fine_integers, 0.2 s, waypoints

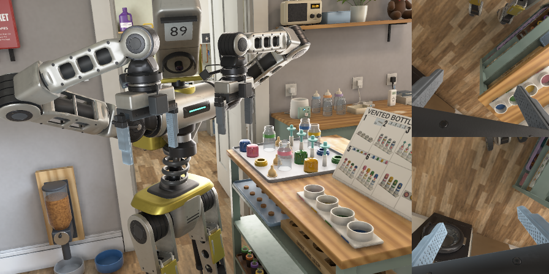R 305 -352 367, 0 0 -100, 0 100 0, 110. L 278 -32 340, 0 0 -100, 0 100 0, 110. Base. Camera 865 -816 598, -64 72 -28, 76 65 -6
30523,-35228,36699,25,-31399,2,11000,27803,-3173,33983,-32,31412,-29,11000,0,0,0

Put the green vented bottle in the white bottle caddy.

30503,-35195,36714,25,-31415,3,11000,27783,-3148,33988,-27,31410,-24,11000,1278,69,1005
